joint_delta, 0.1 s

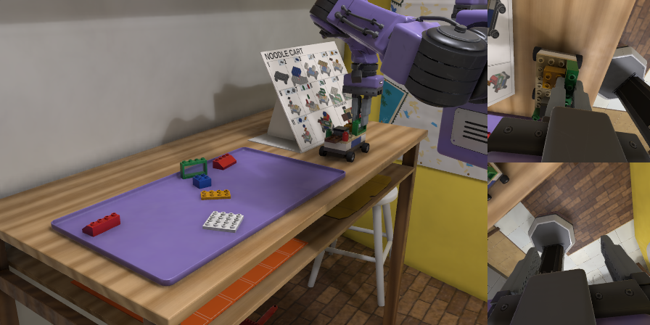R joints 161 56 43 116 -16 -112 82, 402 -257 302, 0 0 -100, 0 -100 0, 94. L joints 107 0 62 67 -37 -86 18, 543 -44 95, 0 0 -100, -91 -41 0, 14. Torso joints 705. Camera -408 861 424, 82 -47 -34, -49 -87 0

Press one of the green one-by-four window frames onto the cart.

L499498500497500500500515
